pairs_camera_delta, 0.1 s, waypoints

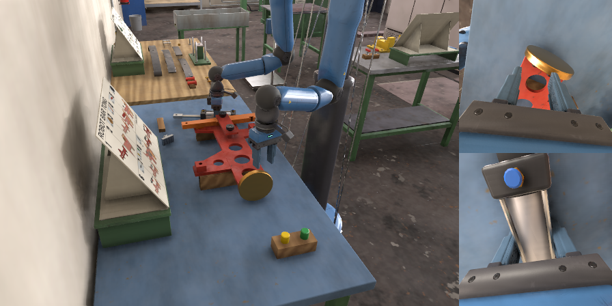R -59 -168 1661, 0 84 54, -4 54 -84, 50. L 111 27 1111, 0 85 53, -86 27 -43, 46. Base. Camera 765, 0 -84 -54

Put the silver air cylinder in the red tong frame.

R: position x=+0 y=-15 z=-18 rotation rx=-0.4 ry=-0.4 rz=+0.3 grip=-10 | L: position x=+16 y=+8 z=-12 | base forward=+0 left=+0 turn_left=-0.1
